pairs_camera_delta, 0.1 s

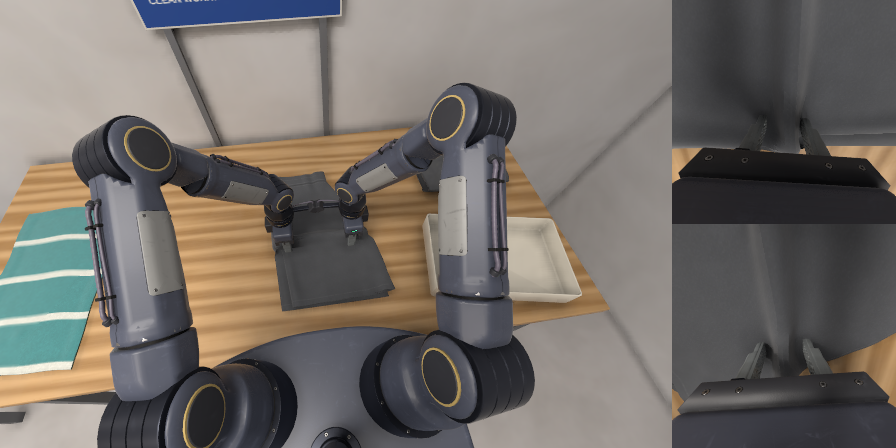R 40 26 881, 0 53 85, -14 -84 52, 53. L -140 47 868, 0 52 85, 13 84 -52, 48. Base. Head -8 58. Camera 778, 0 -53 -85

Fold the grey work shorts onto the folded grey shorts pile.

R: position x=+1 y=+2 z=+2 rotation rx=-0.1 ry=+0.1 rz=+0.0 grip=-6 | L: position x=+0 y=+2 z=+3 rotation rx=-0.1 ry=-0.2 rz=+0.0 grip=-1 | base forward=+0 left=+0 turn_left=+0.0
